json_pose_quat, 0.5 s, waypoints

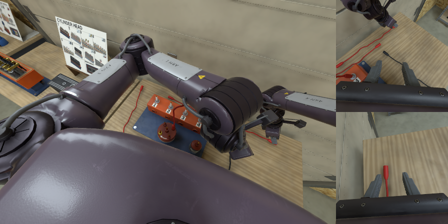R 496 -432 909, -12 -63 -77, -98 17 1, 47. L 307 -158 1127, 36 -53 -77, -83 -56 0, 46. Base. Camera 117 22 1520, 44 18 -88, 38 -93 0
{"right": {"position": [0.496, -0.432, 0.909], "rotation": [0.262, 0.606, -0.720, 0.216], "gripper": 0.047}, "left": {"position": [0.307, -0.158, 1.127], "rotation": [0.159, 0.831, -0.440, 0.301], "gripper": 0.046}, "base": [0.000, 0.000, 0.000]}

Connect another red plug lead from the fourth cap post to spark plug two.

{"right": {"position": [0.509, -0.462, 0.885], "rotation": [0.313, 0.587, -0.700, 0.261], "gripper": 0.042}, "left": {"position": [0.308, -0.158, 1.127]}}
